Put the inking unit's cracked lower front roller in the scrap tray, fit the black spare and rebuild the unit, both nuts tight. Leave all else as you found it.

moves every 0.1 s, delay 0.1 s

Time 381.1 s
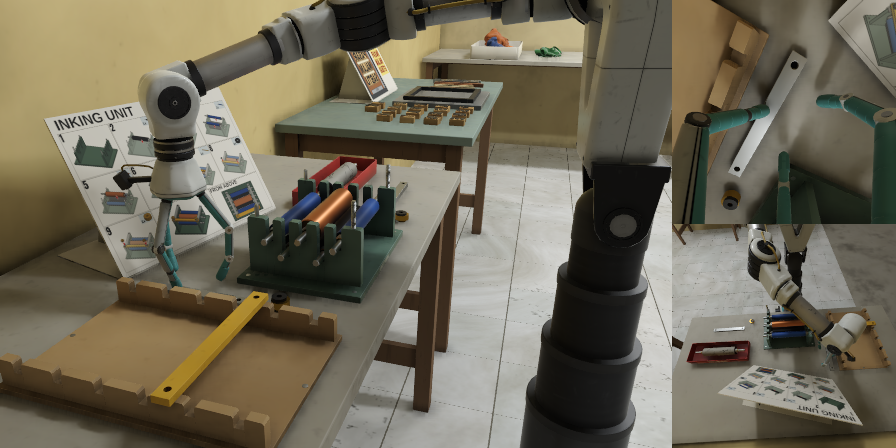C521 R440608464499600500536500593077t500468702i545525700m455526700e513509509

R506473493501513500500t500512498
R509474490500518500500t500511498
R510479487500521500500t500507498
R510485486500524500500e499488498
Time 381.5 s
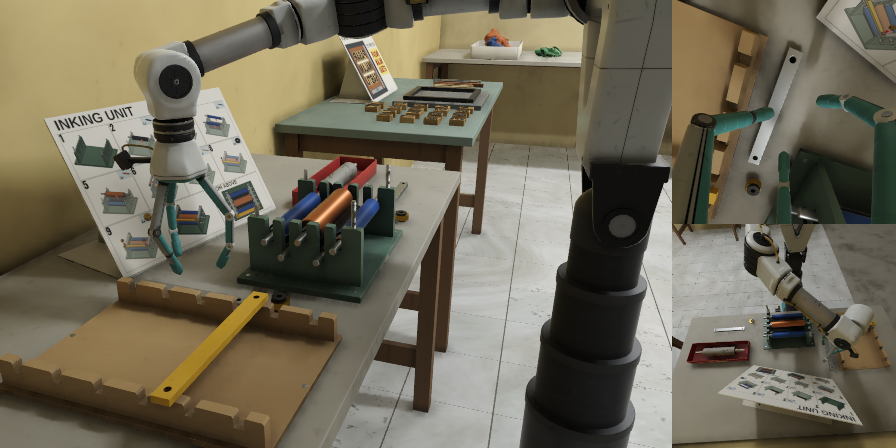C521 R443600461499600501554500584068t500481700i545525700m455526700e512502511

R508491489500535499500e499492496
R504496494500548500500e499495496
R502499498500557500500
R501499499500560500500
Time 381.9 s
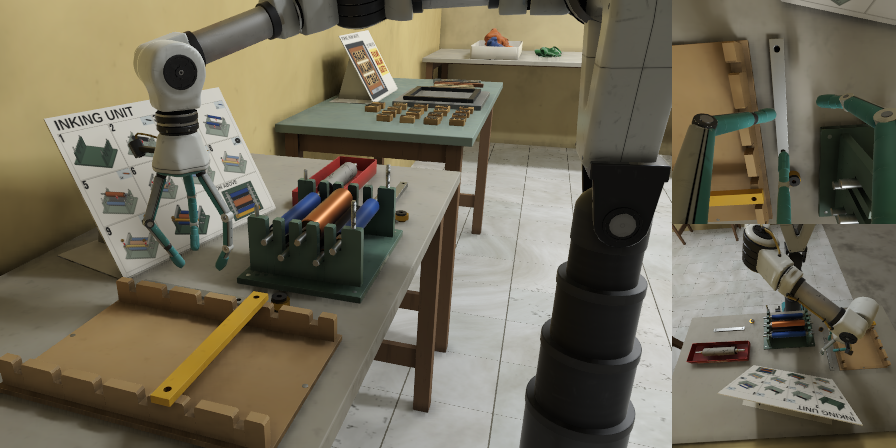C521 R444598458500600501589500545068t500482700i545525700m455526700e512499511

R501499499500560500500
R501499499500560500500
R500499499500561500500
R501499499500561500500
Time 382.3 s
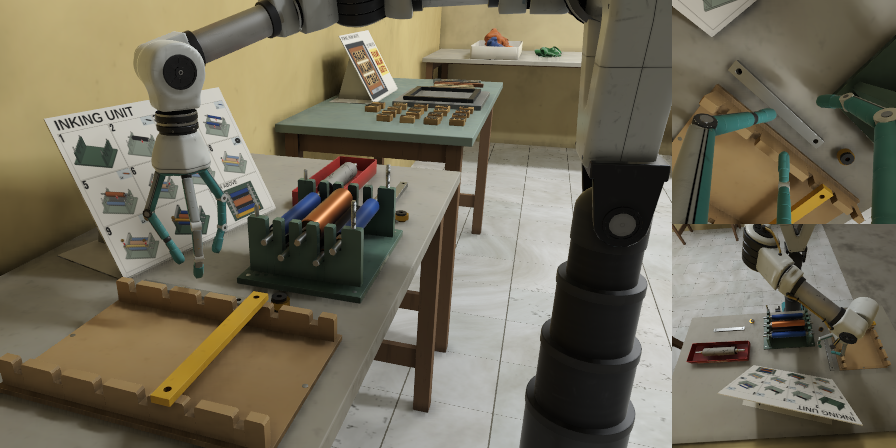C521 R444598458501600501593500462068t500482700i545526700m455526700e512499510

R501499499500561500500
R501499499500560500500
R501499499500560500500
R501499499500560500500e499496497
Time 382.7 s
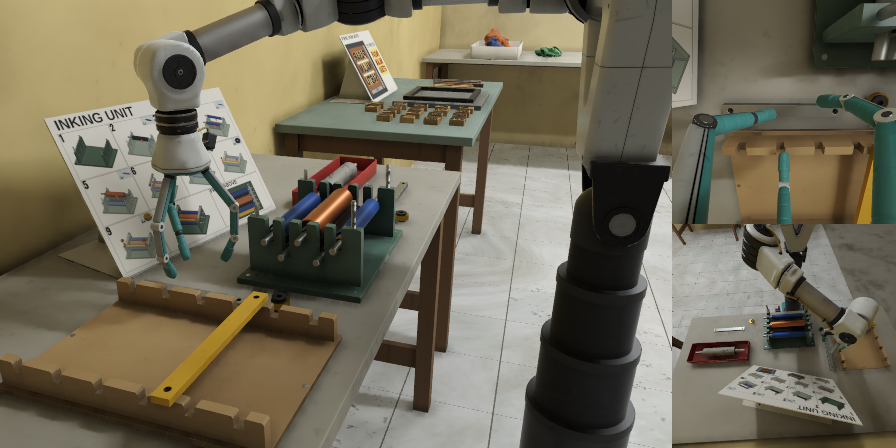C521 R444598458501600500541500409068t500482700i545526700m455526700e512498510

R501499499500561500500
R501500499500559500500
R501504499500548500500
R501509500500533500500
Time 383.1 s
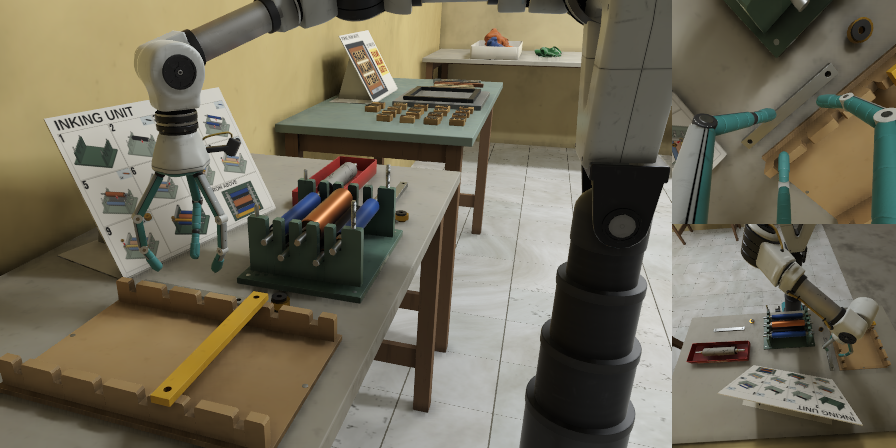C521 R444598458500600500481500402068t500482700i545526700m455526700e512496510

R501508500500518500500
hold
hold
hold
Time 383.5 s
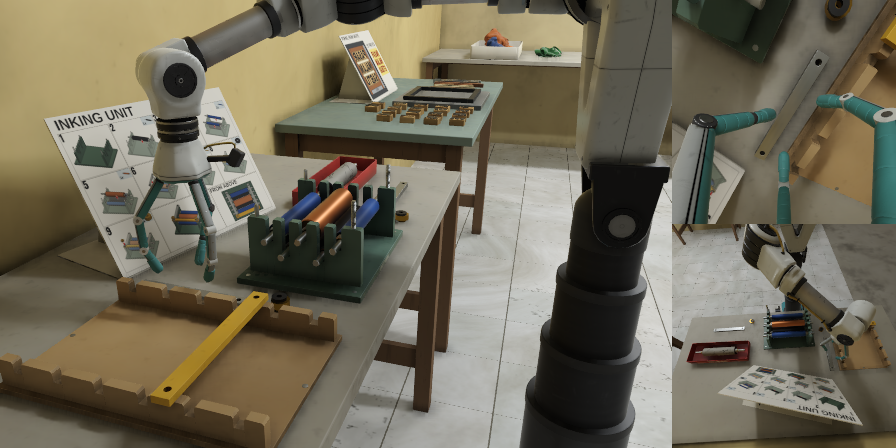C521 R444601458500600499465500406068t500482700i545526700m455526700e512497509

R501502499
R500506498
R500511498
R499514497
R500516498
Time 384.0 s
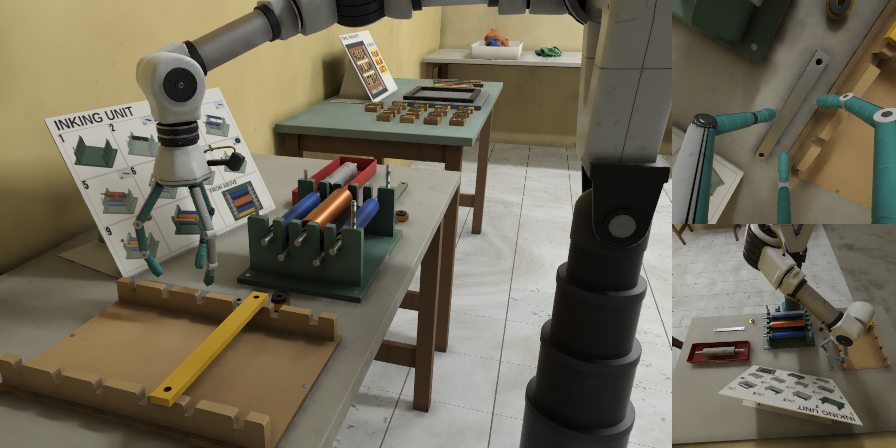C521 R444603458501600499466500406068t500482700i545526700m455526700e511500508

R501516498
R501514500
R501512500
R501509500
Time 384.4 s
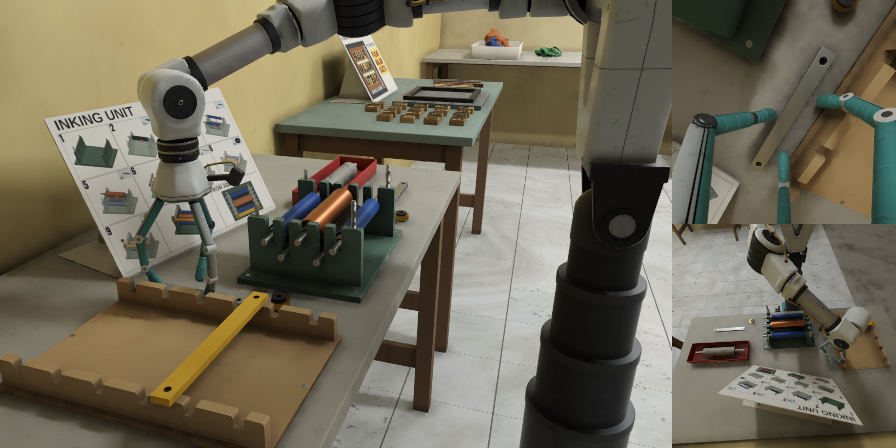C521 R444609458501600499465500406068t500482700i545526700m455526700e511504507

R501505499
R501502499
hold
hold
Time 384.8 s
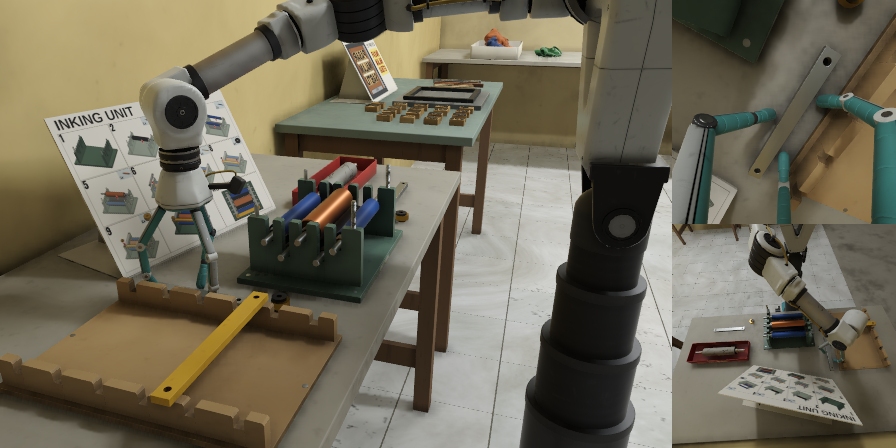C521 R444611458501600499466500406068t500482700i545526700m455526700e512505506

hold
R501500499
hold
R500500499
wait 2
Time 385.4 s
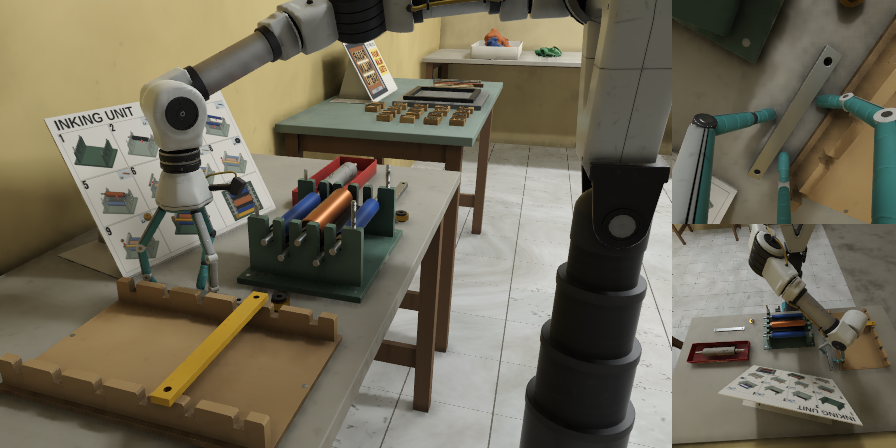C521 R444612458500600499466500406068t500482700i545526700m455526700e511505506

hold
Rt500510500i488493500m510494500
Rt500517495i487492500m513493500
Rt500517494i488494500m512493500
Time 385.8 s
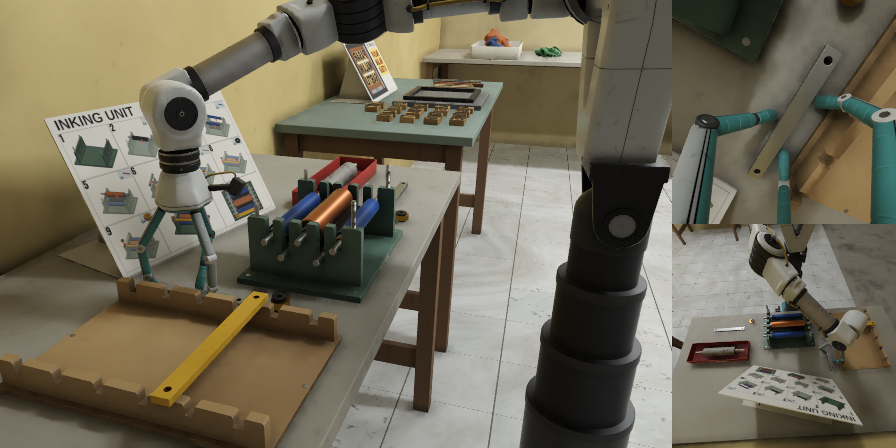C521 R444612458500600499466500406050t500490699i536521700m463521700e512505506

Rt500517494i494497500m507496500
Rt500517493i492493499m509492499
Rt500517493i490488498m512488498
Ri489483497m511484497
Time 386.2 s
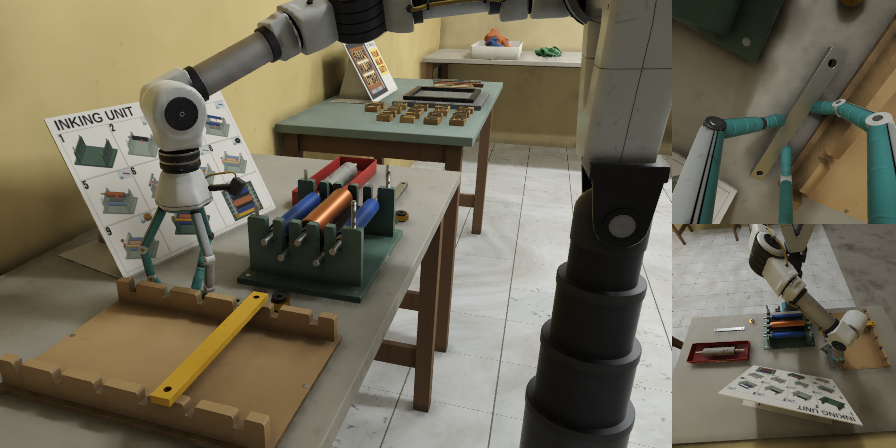C521 R444612458500600499466499406044t500496697i533523700m466523700e512505506

Ri491481497m510481497
Ri491480497m509480497
Ri491480497
hold
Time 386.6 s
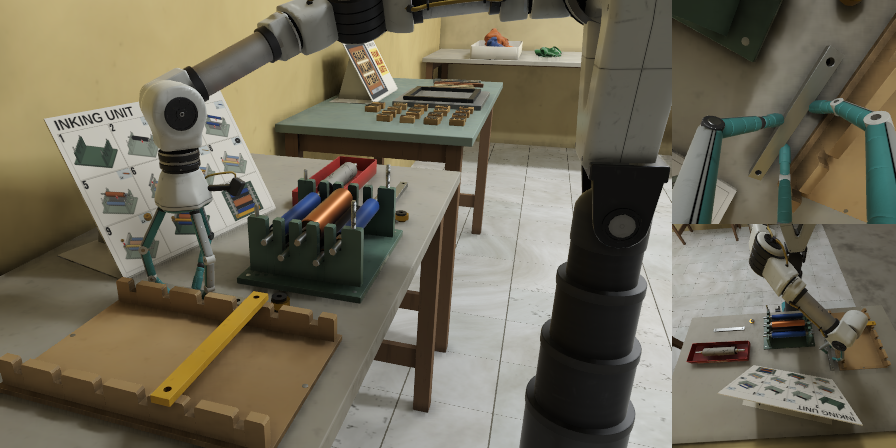C521 R444612458500600499466499406044t500493697i533520700m467520700e512505506

hold
hold
hold
R501499500
hold
hold
R501499500
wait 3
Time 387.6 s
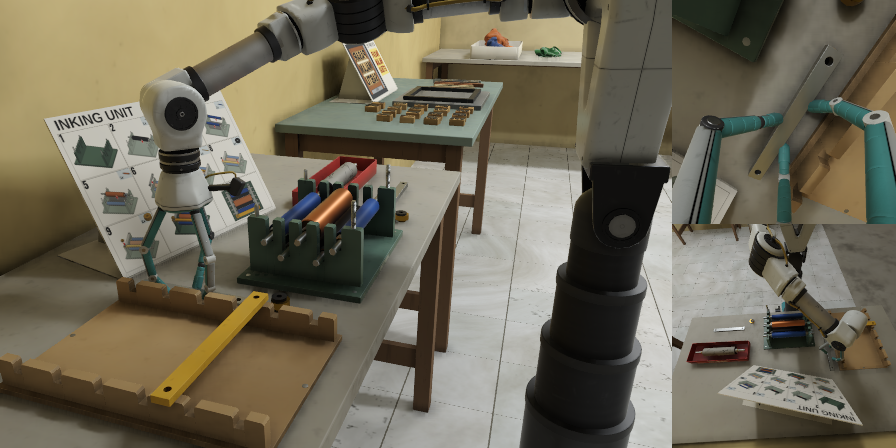C521 R444612458500600499466499406044t500493698i533519700m467520700e512505506

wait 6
R501498500
R501496500
R501492499
R501488498
R500484498
R501481499
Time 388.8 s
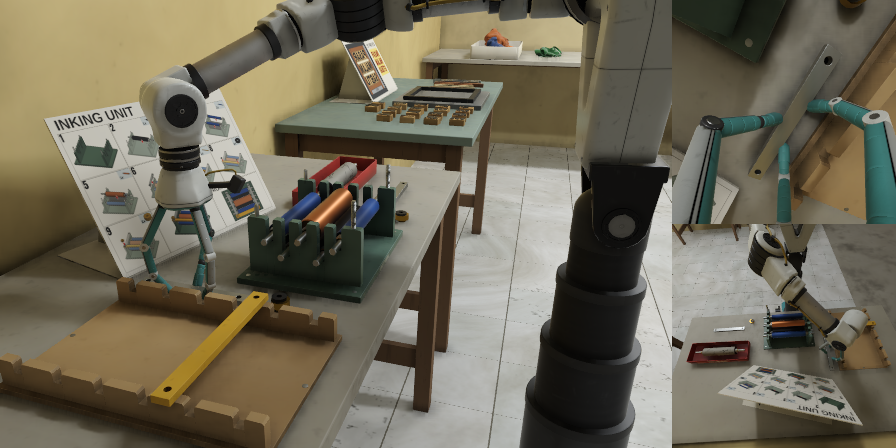C521 R444610458500600499466500406043t500492698i533519700m467519700e512503507

R501478499
R501477499
R501479500
R502482500
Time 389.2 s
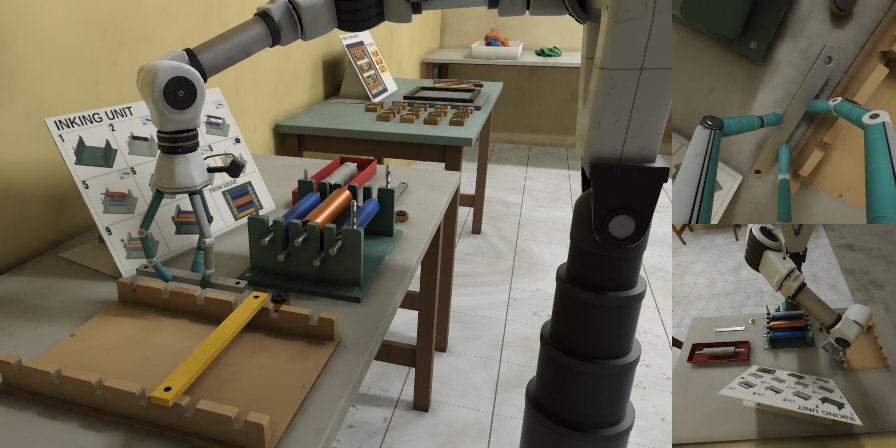C521 R443603459500600499466499406043t500492698i533519700m467519700e512499509

hold
R501493499
hold
hold
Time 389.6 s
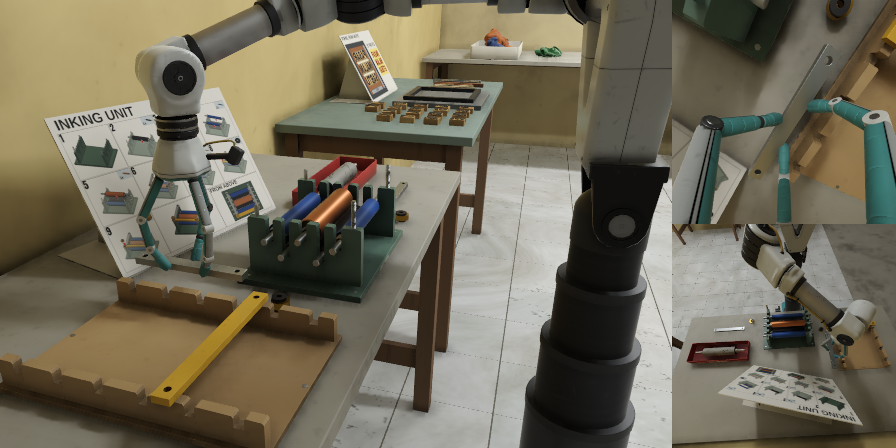C521 R444600459500600499466500406043t500492698i533519700m467519700e512497510

hold
hold
hold
R501498498
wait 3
R502495499
R503491499
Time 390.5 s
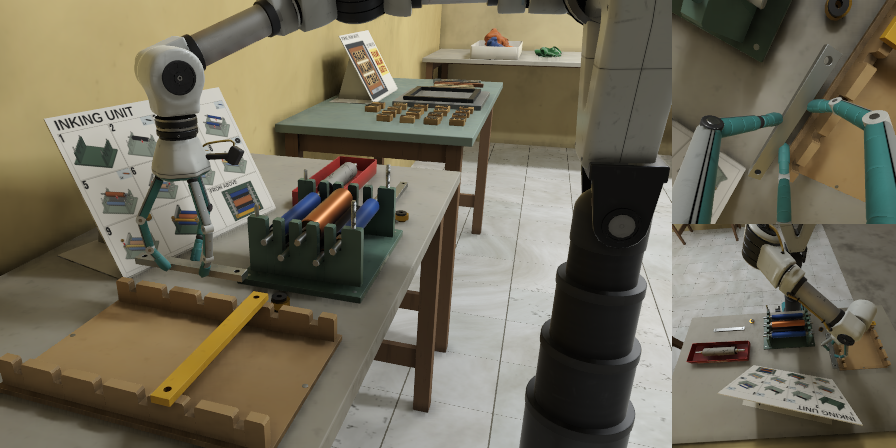C521 R444600458501600499466500406043t500492698i533519700m467519700e512497509

R504486499
R506482498
R507478498
R507473498
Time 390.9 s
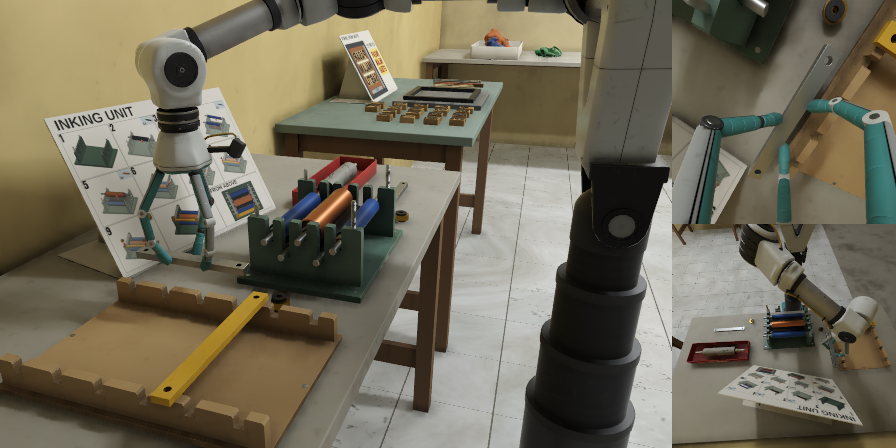C521 R445595458500600499466499406043t500492698i533519700m467519700e512493511

R508469499
R510466500500499500500
R515465501
R520467502
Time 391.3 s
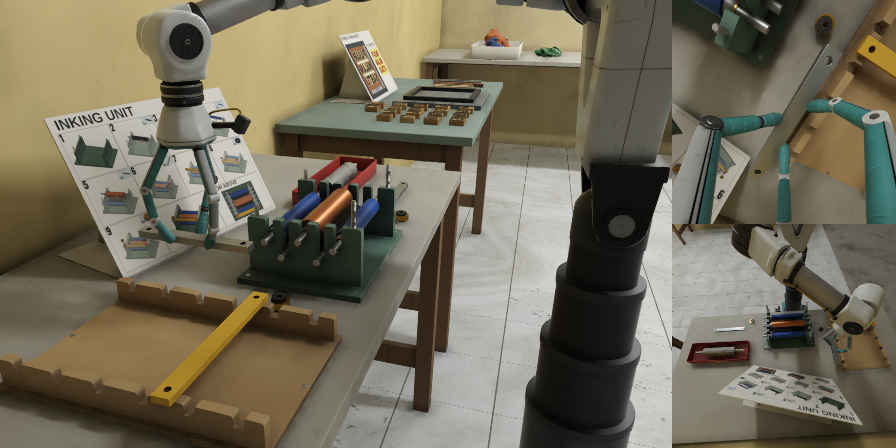C521 R448585458500600499466499406043t500492698i533519700m467519700e514485515

R527472504
R531477506e511476521
R535479507e513478524
R537480507e514478523
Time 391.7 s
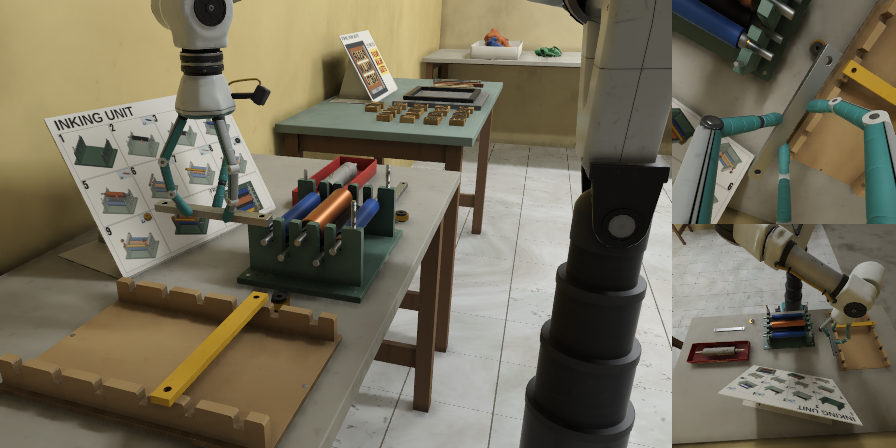C521 R457576460500600499466499406043t500492698i533519700m467519700e518476523

R537481507e514483523
R535482508500499499500
R535485509
R535490509
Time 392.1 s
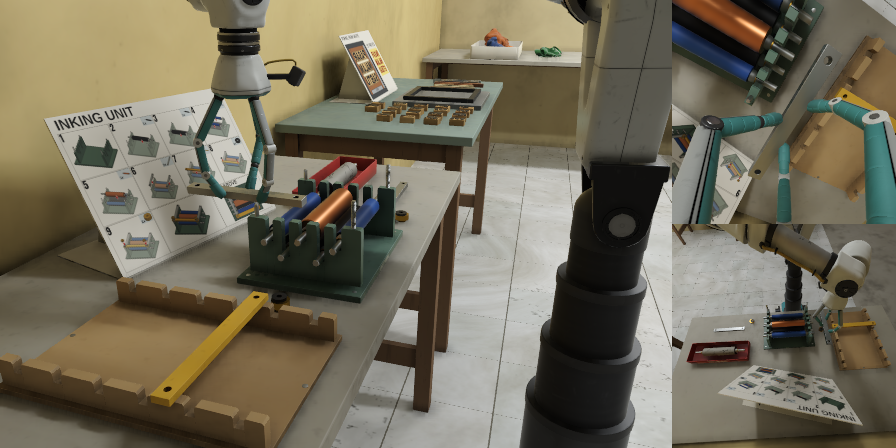C521 R470570463500600499467499406043t500492698i533519700m467519700e524470532

R535495510
R534498511
R530500510
R526502508
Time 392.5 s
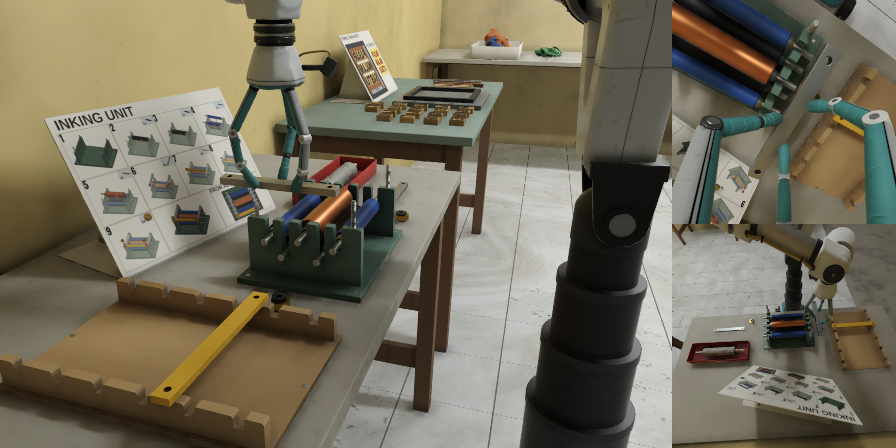C521 R482568467500600499467499406043t500492698i533519700m467519700e529467539

R519503505
R513503503
R507503501
R503503500
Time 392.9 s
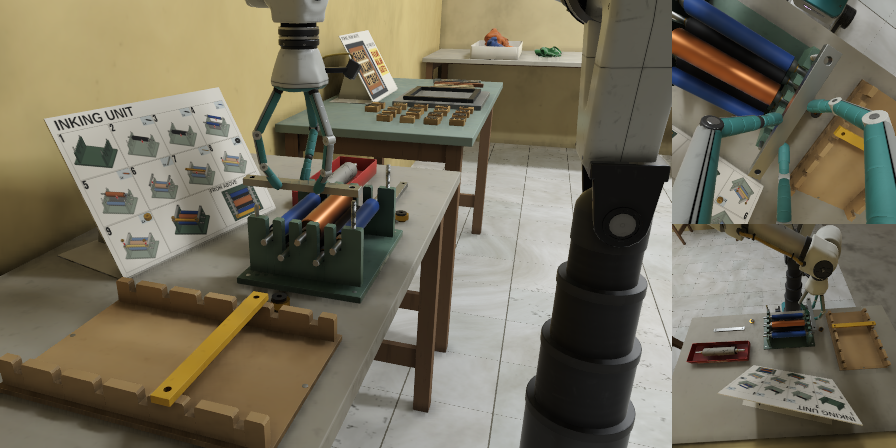C521 R489570470500600499467499406043t500492698i533519700m467519700e531467542

R501502499
hold
R501499498
hold
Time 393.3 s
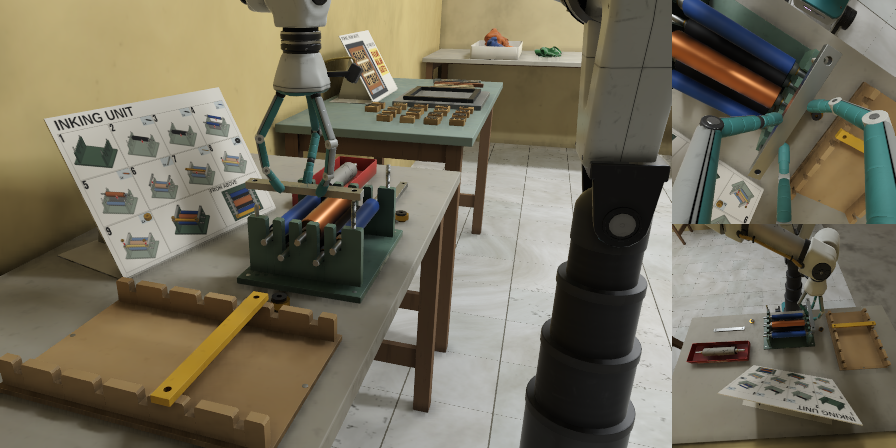C521 R489571470501600499467499406043t500492698i533519700m467519700e531467542

hold
hold
R501499500
R501501502
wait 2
